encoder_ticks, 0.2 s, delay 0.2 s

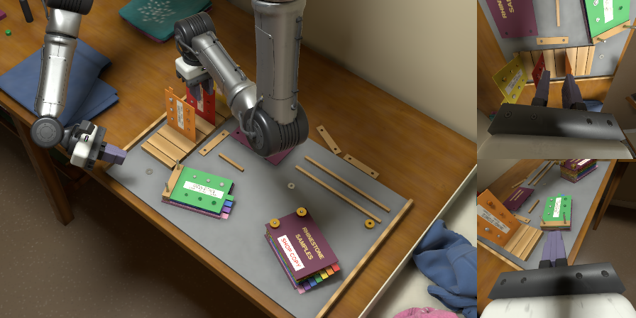R joints 26 5 -63 41 102 -79 55, 304 26 949, -63 68 -37, 74 68 0, 0. L joints 11 20 -99 114 6 -98 5, 62 27 1015, 3 10 -99, 100 -6 3, 24. Torso joints 705. Base. Camera 651 893 2185, -37 -45 -81, -78 63 0
2340,2102,1329,2510,3213,1149,2670,0,2170,2277,921,3342,2122,933,2108,24,705,0,0,2048

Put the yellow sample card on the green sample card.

2340,2100,1330,2506,3213,1150,2668,0,2037,2155,900,3267,2013,846,2289,24,705,0,0,2048
